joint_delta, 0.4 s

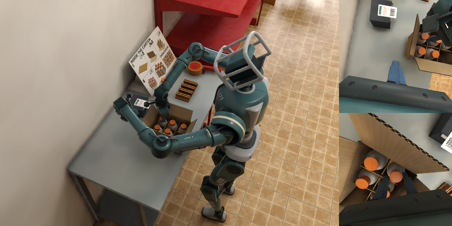R joints 107 -7 -117 77 116 -67 32, 433 95 1023, -1 0 -100, 68 -73 -1, 38. L joints 97 44 -91 74 -69 85 -62, 551 229 1117, -1 -34 -94, -100 4 0, 0. Torso joints 483. Base. Camera -48 1089 2432, 25 -58 -78, -92 -39 -1

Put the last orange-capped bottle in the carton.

R563515543499546440485505 L501500500500500501500500 T499 B500500500
